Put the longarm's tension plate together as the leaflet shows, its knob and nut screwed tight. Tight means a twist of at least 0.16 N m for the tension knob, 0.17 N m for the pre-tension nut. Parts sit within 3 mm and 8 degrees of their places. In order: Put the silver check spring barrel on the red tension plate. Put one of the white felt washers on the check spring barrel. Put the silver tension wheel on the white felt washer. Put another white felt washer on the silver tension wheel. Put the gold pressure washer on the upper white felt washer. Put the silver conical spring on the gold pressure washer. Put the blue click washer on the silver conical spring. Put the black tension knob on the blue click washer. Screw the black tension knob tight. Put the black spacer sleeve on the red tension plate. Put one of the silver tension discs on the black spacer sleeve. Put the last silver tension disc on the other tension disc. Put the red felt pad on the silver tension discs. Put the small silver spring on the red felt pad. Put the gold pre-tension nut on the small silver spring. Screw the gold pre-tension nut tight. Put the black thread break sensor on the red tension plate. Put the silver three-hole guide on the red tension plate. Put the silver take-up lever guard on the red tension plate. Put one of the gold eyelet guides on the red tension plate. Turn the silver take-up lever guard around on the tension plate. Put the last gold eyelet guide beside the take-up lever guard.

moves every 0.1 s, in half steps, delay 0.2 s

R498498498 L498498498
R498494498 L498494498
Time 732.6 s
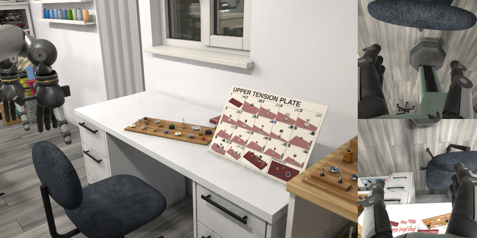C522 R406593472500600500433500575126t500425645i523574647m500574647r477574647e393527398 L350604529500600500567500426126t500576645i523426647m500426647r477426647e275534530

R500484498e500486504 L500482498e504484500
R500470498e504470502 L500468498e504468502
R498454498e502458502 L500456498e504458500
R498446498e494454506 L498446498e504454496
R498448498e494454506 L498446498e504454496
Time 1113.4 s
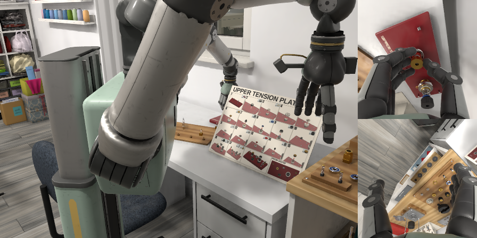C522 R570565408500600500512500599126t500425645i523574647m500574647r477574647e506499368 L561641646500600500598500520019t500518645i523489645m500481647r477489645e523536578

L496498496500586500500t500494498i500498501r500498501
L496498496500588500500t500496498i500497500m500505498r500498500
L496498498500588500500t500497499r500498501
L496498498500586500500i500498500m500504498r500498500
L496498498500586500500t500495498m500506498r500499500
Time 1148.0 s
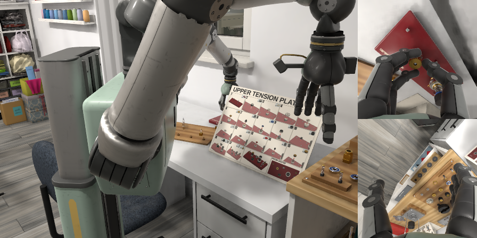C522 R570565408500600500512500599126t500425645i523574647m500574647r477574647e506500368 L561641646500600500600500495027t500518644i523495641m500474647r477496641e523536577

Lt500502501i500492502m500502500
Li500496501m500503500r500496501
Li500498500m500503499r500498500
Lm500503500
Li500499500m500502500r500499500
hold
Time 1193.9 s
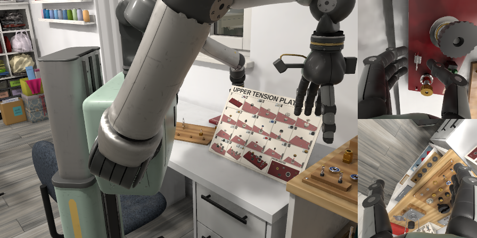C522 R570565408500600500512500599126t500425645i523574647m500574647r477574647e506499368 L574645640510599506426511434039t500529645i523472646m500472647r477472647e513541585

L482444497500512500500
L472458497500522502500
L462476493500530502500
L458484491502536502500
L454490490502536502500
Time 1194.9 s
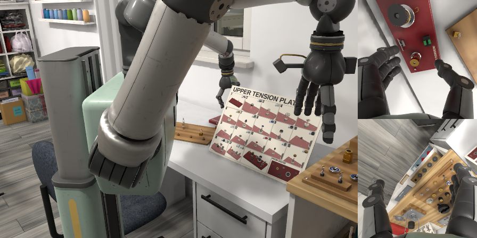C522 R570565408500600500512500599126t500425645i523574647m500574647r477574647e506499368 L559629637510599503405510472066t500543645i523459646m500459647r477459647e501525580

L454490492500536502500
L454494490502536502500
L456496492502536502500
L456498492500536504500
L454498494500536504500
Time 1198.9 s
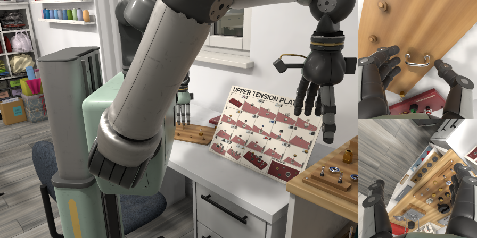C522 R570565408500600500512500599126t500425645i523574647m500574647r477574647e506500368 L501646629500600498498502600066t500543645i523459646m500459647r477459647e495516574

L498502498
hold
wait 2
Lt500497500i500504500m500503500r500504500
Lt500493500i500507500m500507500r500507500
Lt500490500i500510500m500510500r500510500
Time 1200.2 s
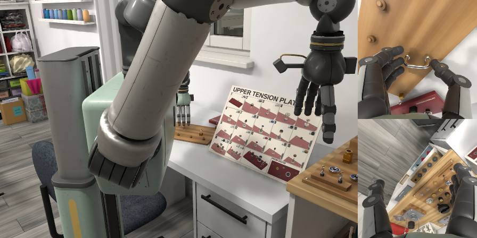C522 R570565408500600500512500599126t500425645i523574647m500574647r477574647e506500368 L501647629500600496498504600049t500534645i523468646m500468646r477468647e495518576

Lt500487497i500506499m500507499r500507499
Lt500488497i500506499m500510499r500507499
Lt500491499m500509499r500504500
Lt500495499i500501500m500509499r500501500
Lt500498500i500499501m500508499r500498500
Lt500499500i500498501m500507499r500497500
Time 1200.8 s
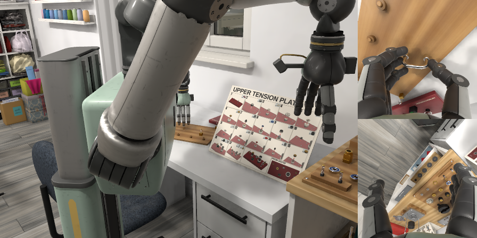C522 R570565408500600500512500599126t500425645i523574647m500574647r477574647e506499368 L501647629500600496498504600045t500528644i523475645m500466647r477476646e495518576

Lt500499500
Lt500499500i500498500m500506499r500498500
L500494498t500499500i500498500r500498501
L500486498t500499500
L500472498500502500500t500499500m500505500
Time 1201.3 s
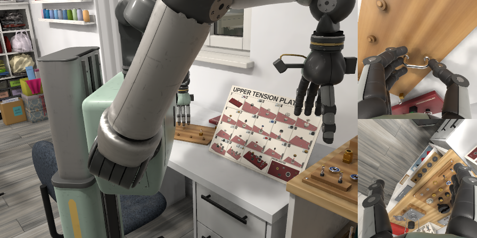C522 R570565408500600500512500599126t500425645i523574647m500574647r477574647e506500368 L501647629500600496498504600046t500531645i523473646m500467647r477473646e495518576

L498460498500504500500t500499500i500499500m500504500
L502452496500506500500
L512446494500508500500
L530452491500512500500
L550466486500518500500e529484477
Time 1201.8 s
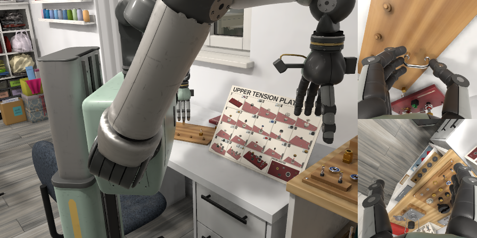C522 R570565408500600500512500599126t500425645i523574647m500574647r477574647e506500368 L501640629500600497500503600047t500532645i523471646m500467647r477471647e495513572

L561478482500522500500e535492481
L569484480500524500500e535496483
L571488478498524498500e534498485
L575486479500524498500
L575484479500522500500
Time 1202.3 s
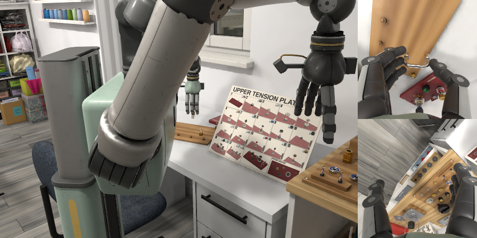C522 R570565408500600500512500599126t500425645i523574647m500574647r477574647e506500368 L515631625499600497517503598047t500532645i523471646m500467647r477471647e502509565

L577484477500522500500e522500489
L575488475500524498500e512502496
L575488477500524498500e516504497
L573490479500522500500e520508501
L573494479500522500500e516512507
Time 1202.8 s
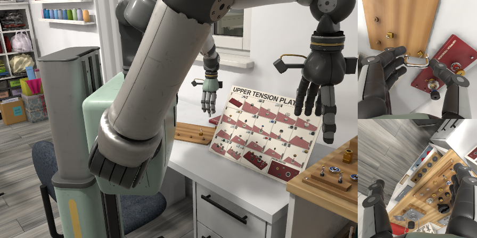C522 R570565408500600500512500599126t500425645i523574647m500574647r477574647e506499368 L537628619499600496539504592047t500532645i523471646m500467647r477471647e509508561

L573498479500522498500e512518514
L573502477500522498500e515520516
L573502477500522500500e521524517
L575500481500522500500e529528515
L575502481500522500500e532532513
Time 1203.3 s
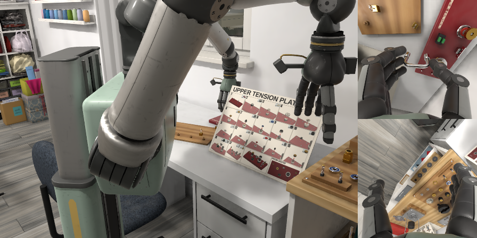C522 R570565408500600500512500599126t500425645i523574647m500574647r477574647e506499368 L557628614498600496557504582047t500532645i523471646m500467647r477471647e513512563

L575502479500522500500e536534511
L565510482500518498500e538534509
L548526488500512498500e538534507
L528538495502508498500e532534509
L512540502
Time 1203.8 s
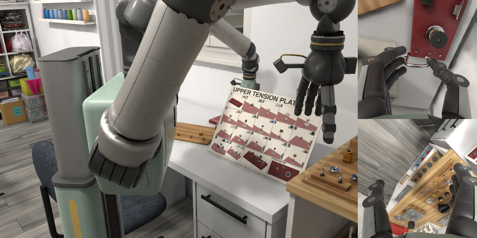C522 R570565408500600500512500599126t500425645i523574647m500574647r477574647e506499368 L578630609497600497572505569047t500532645i523471646m500467647r477472647e521519566

L502534502
L500524500
L498514500500500500500
hold
hold
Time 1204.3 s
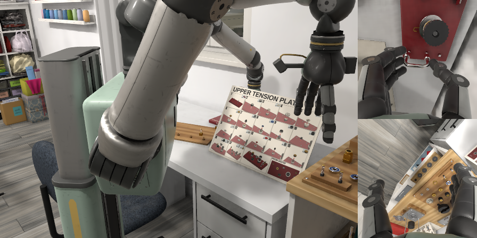C522 R570565408500600500512500599126t500425645i523574647m500574647r477574647e506499368 L582640609497600497575504566047t500532645i523471646m500467647r477472647e526526568

hold
L498498498500498500500
L500500498502498500500
L500502498502498500500
L500502498502498500500
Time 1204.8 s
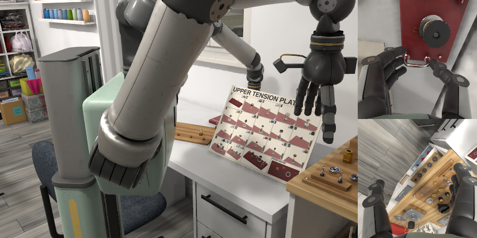C522 R570565408500600500512500599126t500425645i523574647m500574647r477574647e506500368 L582641609497600497574504567047t500532645i523471646m500467647r477472647e527527569

L498500498
L498500498
L498500498
L498502498
L498504498
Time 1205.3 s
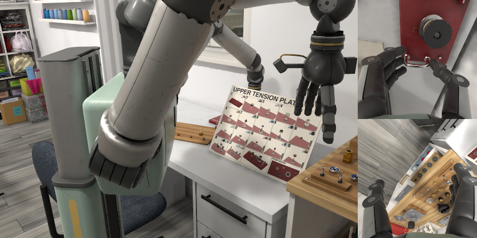C522 R570565408500600500512500599126t500425645i523574647m500574647r477574647e506500368 L582642609497600498574503568047t500532645i523471646m500467647r477472647e527527568

L498504498
L498502498
L498504498
L498504498
L498502498
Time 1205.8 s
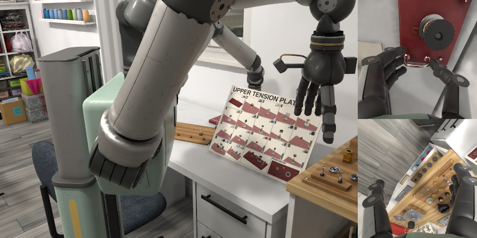C522 R570565408500600500512500599126t500425645i523574647m500574647r477574647e506500368 L582644609497600498574503568047t500532645i523471646m500467647r477472647e528528569

L498502498
hold
L498500498
hold
L498500500
L498500500
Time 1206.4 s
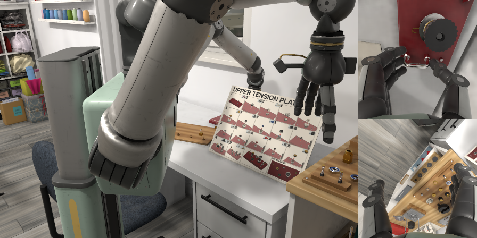C522 R570565408500600500512500599126t500425645i523574647m500574647r477574647e506499368 L582645609497600498574503568047t500532645i523471646m500468647r477472647e528529569

hold
hold
L498496498
hold
L498494498
L496492498
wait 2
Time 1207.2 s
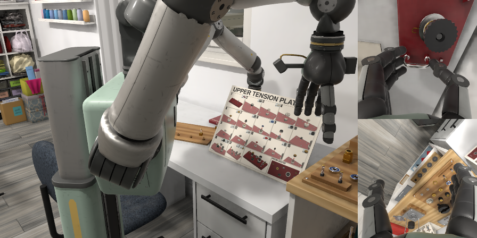C522 R570565408500600500512500599126t500425645i523574647m500574647r477574647e506500368 L582645609497600498574503568047t500532645i523471646m500468647r477472647e528529569

hold
L500494498
L500492498
L498488498
L498486498
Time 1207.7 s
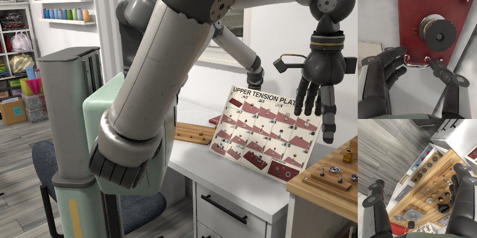C522 R570565408500600500512500599126t500425645i523574647m500574647r477574647e506500368 L582644609497600498574503568047t500532645i523471646m500468647r477472647e528529569

L498486498
L498488498
hold
L498494500
hold
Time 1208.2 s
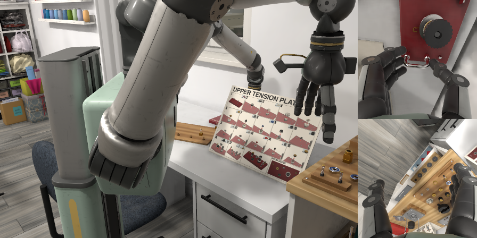C522 R570565408500600500512500599126t500425645i523574647m500574647r477574647e506500368 L582642609497600498574503568047t500532645i523471646m500468647r477472647e527527568

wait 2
Lt500496499i500501500m500506499r500501500
Lt500491498i500504500m500508499r500504499
Lt500486496i500506499m500510498r500506498
Lm500511498
Lt500489498m500511498
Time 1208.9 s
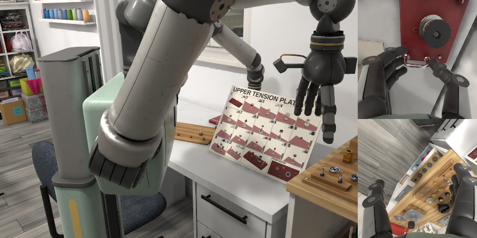C522 R570565408500600500512500599126t500425645i523574647m500574647r477574647e506500368 L582641609497600498574503568046t500531645i523473646m500468647r477474646e527527568

Lt500494499m500510498r500500501
Lt500496499i500499500m500510498r500498501
Lt500498500i500498501m500509499
Lt500498500i500497501m500508499r500498501
Lt500498500r500498501
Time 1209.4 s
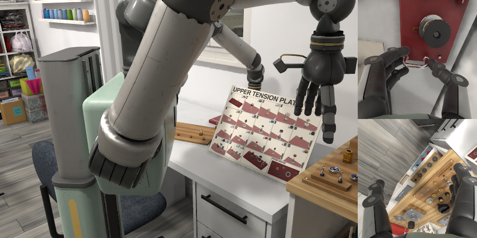C522 R570565408500600500512500599126t500425645i523574647m500574647r477574647e506500368 L582641609497600498574503568045t500529645i523476645m500466647r477476646e527527568

Lt500498500m500507499
Li500498500m500506499r500498500
L500498498500498500500t500498499
L500500500498498502500
L500500500498498502500
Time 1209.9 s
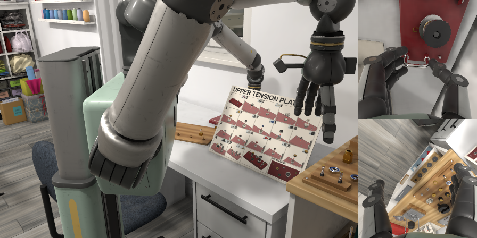C522 R570565408500600500512500599126t500425645i523574647m500574647r477574647e506500368 L582641609497600498574503568046t500531645i523473646m500467647r477473647e527527568

L500500500t500494499i500502500m500508499r500502500
L498500498t500491498i500503499m500510498r500504499
L498502498t500489498i500504499m500510498r500504499
L498502498t500491498m500509498
L498502498t500493498i500501500m500509498r500501500
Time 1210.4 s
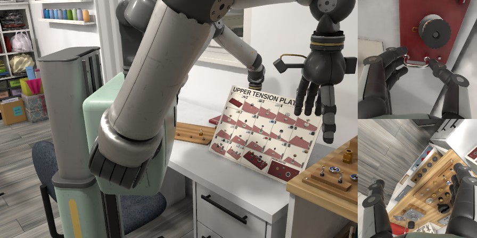C522 R570565408500600500512500599126t500425645i523574647m500574647r477574647e506500368 L583642609496600497573505569045t500530645i523475646m500468647r477475646e528528569

L498502498t500496499i500499500m500508498r500498500
L496504498t500497500i500498501m500508499
L498504498t500498500i500497501m500507499r500497501
L498506498
L498504498
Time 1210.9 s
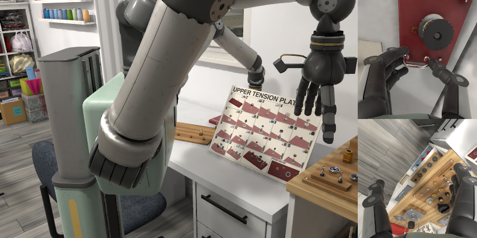C522 R570565408500600500512500599126t500425645i523574647m500574647r477574647e506500368 L583644609496600497573505569046t500530645i523475646m500467647r477475646e528529569

L498504498
L500504498m500507499
L498504498
L498504500t500496499
L498504500
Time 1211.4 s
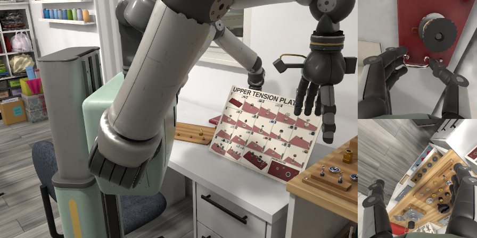C522 R570565408500600500512500599126t500425645i523574647m500574647r477574647e506499368 L583645609496600497573505569046t500531645i523473646m500467647r477473647e529530569

hold
Lr500501499
hold
Lt500496499i500501500
Lt500495499m500508499
Lm500509499
Lr500501500
L498498498m500508499
L498494498
L496492500
hold
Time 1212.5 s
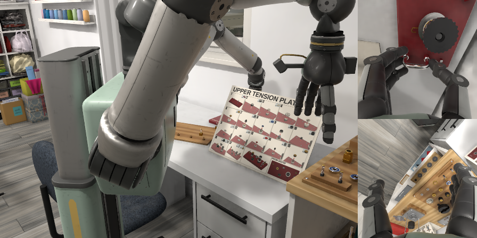C522 R570565408500600500512500599126t500425645i523574647m500574647r477574647e506500368 L583646609496600497573505569046t500530645i523474646m500467647r477475646e529531570

L498494498t500496500r500499501
hold
Lt500496499r500499500
Lt500497499i500499500m500507499
L498496498m500506499r500499500
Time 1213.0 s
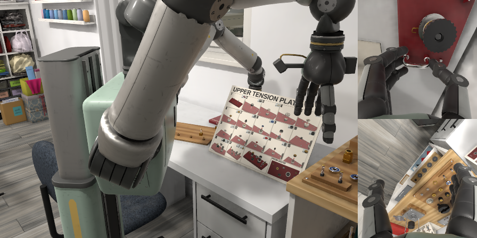C522 R570565408500600500512500599126t500425645i523574647m500574647r477574647e506499368 L583645609496600497573505569046t500531645i523474646m500467647r477474646e529530569

L498492498t500498499
L498490498t500496499m500508499
L498488498
L498486498t500494499i500501500r500501500
L498488498t500493499m500509499
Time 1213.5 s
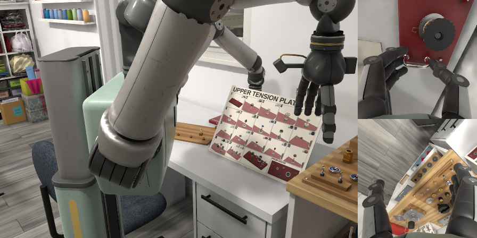C522 R570565408500600500512500599126t500425645i523574647m500574647r477574647e506499368 L583644609496600497573505569046t500531645i523473646m500468647r477474646e529530569

L498490498i500502499m500509498r500502499
L498492498500500502500i500501500m500508499
Lt500495499m500507499r500500499
L498496498t500496499i500499500r500499500
Lt500497500m500507499r500498501
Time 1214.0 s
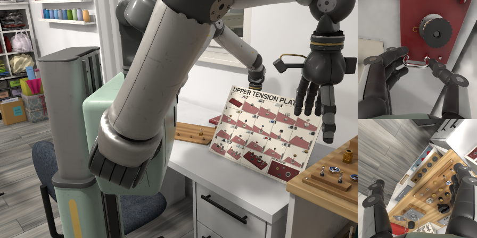C522 R570565408500600500512500599126t500425645i523574647m500574647r477574647e506500368 L583642609495600497573505569045t500530645i523475646m500467647r477476646e528528568

Lt500498500i500498500m500506499
Lt500497499i500499500
Lm500507498
L498500500502498500500t500495499m500508498
Lt500494499i500501500r500501500
Lt500492499i500502500m500508499r500502500
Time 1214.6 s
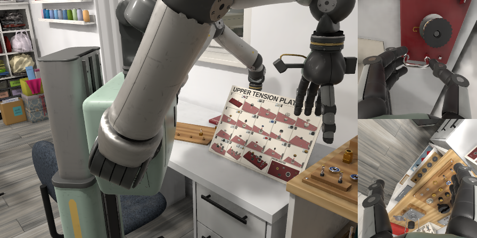C522 R570565408500600500512500599126t500425645i523574647m500574647r477574647e506499368 L583642609495600497572505569046t500531645i523474646m500468647r477473646e529528568

L498498498
hold
L498500498t500496499i500499500m500507499r500499500
Lt500498499i500498500
L498500498m500507499
